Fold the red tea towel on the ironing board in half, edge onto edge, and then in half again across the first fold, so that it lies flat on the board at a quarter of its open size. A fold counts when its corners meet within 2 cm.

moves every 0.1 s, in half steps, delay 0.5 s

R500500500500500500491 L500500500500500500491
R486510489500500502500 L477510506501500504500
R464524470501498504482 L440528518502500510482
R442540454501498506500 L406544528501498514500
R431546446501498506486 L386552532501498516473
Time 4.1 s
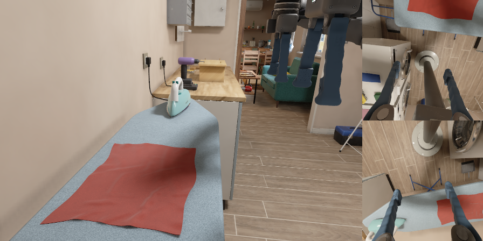C520 R572532433500600500481500402124e610479507 L559526357500600500518500598124e558484276

R430548442500498508500 L382554535501498518500
R428548443500498508491 L380554535504498520491
R428548443500498508500 L380556535504498522500
R428548443500498508491 L378554535504498522491
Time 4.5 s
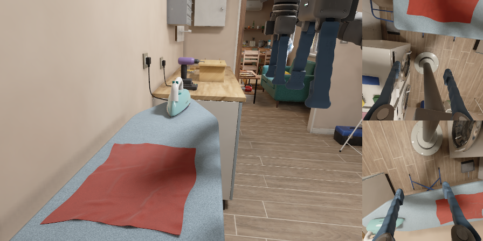C520 R569534431499600500482500402106e608480506 L554529358497600501518500598117e558484277

R428548443500498508500 L378556533502498522500e478536535
R428550443500498510491 L378554535502498520491
R428548443500498510500 L380556535504498520500
R428548443502498510491e457534437 L380554535504498522491
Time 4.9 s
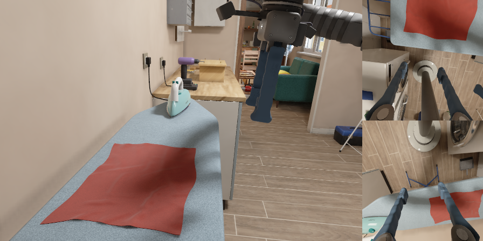C520 R557542422496600501483500401088e599483497 L535537364489599501517501599088e555487281

R428548443502498508500 L378554535504498522500
R428548441500498508491 L378554535504500522491
R428548443500498508500 L378556535504500520500
R430548442500498510491 L380554535504500522491
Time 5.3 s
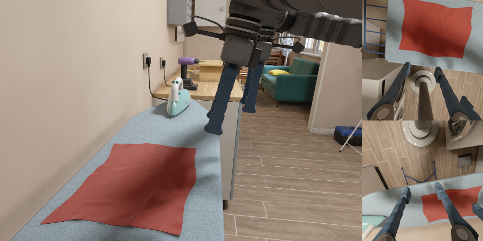C520 R546549412491600501484499401070e591487487 L515546370478598502515501599070e551492287

R428548443500498510500 L380554535504498522500
R428548443500498510491 L378554535502498522491e485532562
R428548441500498508500 L378554535504498522500
R428548443502498510491 L378554535504498522491
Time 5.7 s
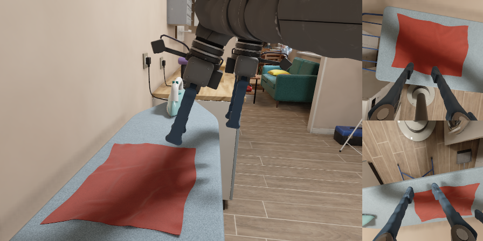C520 R534557403488599501485500401052e584492476 L496555376468595504515501599052e548498294

R428550443502498510500 L380556535504498522500e491536579
R428548443502498510500 L380554535504498520500e495534589
R442538454 L404542529503500518500
R464524470 L440526518
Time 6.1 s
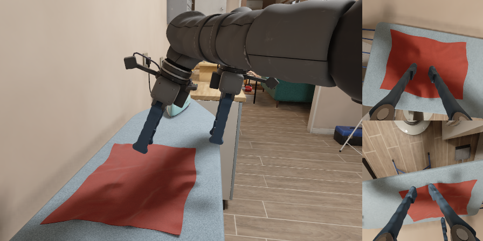C520 R522565393483599502486499401034e579497464 L477564381458591504514501599034e545504304

L473510507502500508500
hold
R498500500
hold
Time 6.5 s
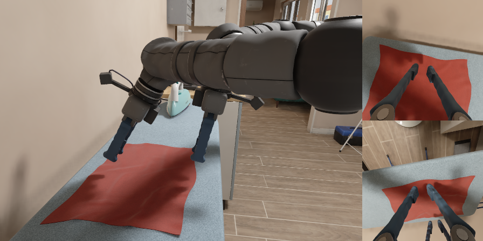C520 R511573384479598503487500401025e576502450 L457573387450586506512501599025e543509317

R498506500 L498506500
R494528501 L490526502
R492550502498500502500 L482546503
R490558502 L478554504
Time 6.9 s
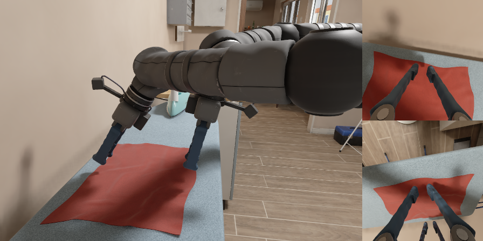C520 R507575381478598503487500401025e575504443 L452575388446584506512501599025e543512323

R492552500 L480548504500502502500
R494536499 L486534503
R496524499 L490520502
R496514501 L492512502
R498510500 L494508499
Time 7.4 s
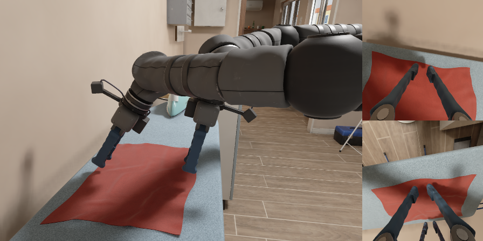C520 R507579382478597502487500401025e575507443 L451579388446584506512501599025e543514324

R498510500 L494510499
hold
R498508500 L498508498
R498508500500500500494 L498508498500500500494
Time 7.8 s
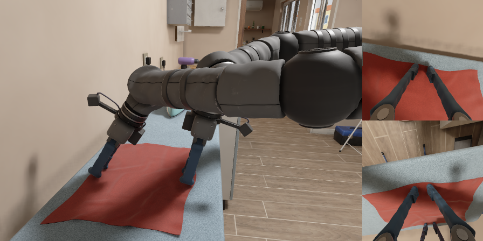C520 R505586382477597502487499401025e576511442 L448585389446584507513501599025e544518328

R497508496 L497508496
R497508494500500500490 L497508493500500500490
R496506491500500500490 L496510491498500500490
R498506490500500500492 L496508489498498500493
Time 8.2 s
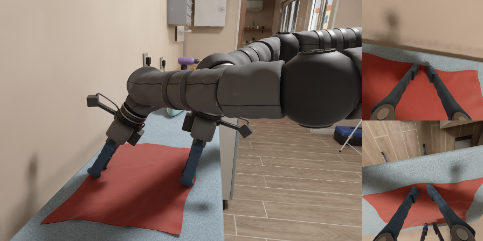C520 R505586382477597502487499401025e576511442 L448585389445583507513500599025e544518329

R498506490 L495508487
R500506488500500500493 L495508485500498498493
R500508488 L495510485
R500508488 L497508486500500500495
